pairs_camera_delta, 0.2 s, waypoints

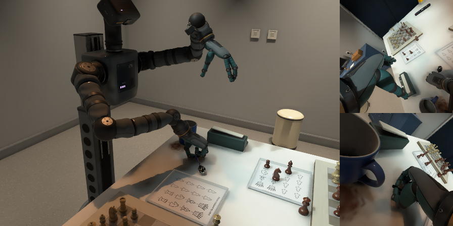R 111 189 1059, -1 93 37, 100 -2 7, 0, tips 17 35 106, 19 53 107, 7 44 65, -9 41 58, -21 40 52. L 181 -141 980, -3 93 38, -87 -21 44, 96, tips 15 12 123, 21 -106 124, 4 -106 125, -13 -107 122, -28 -104 102. Camera 566, 2 -93 -38

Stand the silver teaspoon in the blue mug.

R: position x=+1 y=-5 z=-2 grip=+1 thumb thumb_x=+1 thumb_y=+4 thumb_z=-2 index index_x=+0 index_y=-3 index_z=-1 middle middle_x=+0 middle_y=+1 middle_z=-2 ring ring_x=-1 ring_y=+1 ring_z=-1 little little_x=+0 little_y=+1 little_z=-1 | L: position x=+0 y=+0 z=+0
